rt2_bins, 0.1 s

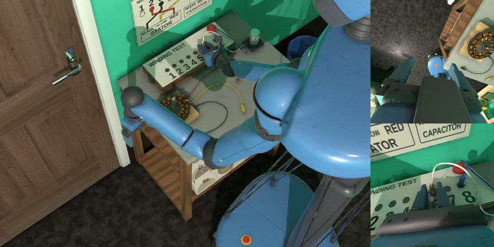R 669 -242 73, 87 -32 -37, -34 -94 0, 25. L 528 296 203, 0 0 -100, 0 -100 0, 94. Base. Camera -153 822 1675, 34 -39 -86, -76 -65 -1

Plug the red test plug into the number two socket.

0 122 130 131 130 130 127 188 128 128 128 128 128 128 0 128 128 128
